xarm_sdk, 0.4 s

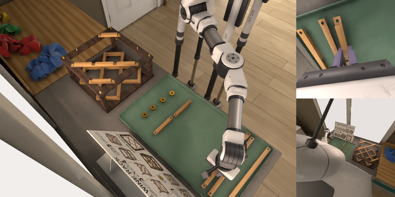R 697 535 31, 0 0 -100, -2 -100 0, 15. Base. Camera 1024 527 934, -35 -41 -84, -72 70 -4
arm.set_servo_cartesian([697.0, 534.5, 31.4, -180.0, 0.0, -0.9])
arm.set_gripper_position(118)
base.move(0.0, 0.0, 0.0)

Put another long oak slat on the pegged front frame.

arm.set_servo_cartesian([697.7, 534.5, 80.5, -180.0, 0.0, -0.9])
arm.set_gripper_position(2)
